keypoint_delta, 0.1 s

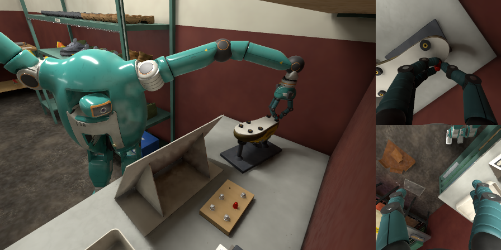R -671 132 438, 0 100 0, 100 0 7, 126, tips 0 -75 146, 12 74 147, -12 74 147. L 441 400 787, 0 100 0, 100 0 -1, 4, tips 0 13 145, 12 -7 144, -12 -10 145. Base. Camera 600, 2 51 86, 100 -4 0

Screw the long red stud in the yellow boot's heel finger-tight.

R499500500 L497500497493500492506500510t500479490i500507497m500515493 B500500500
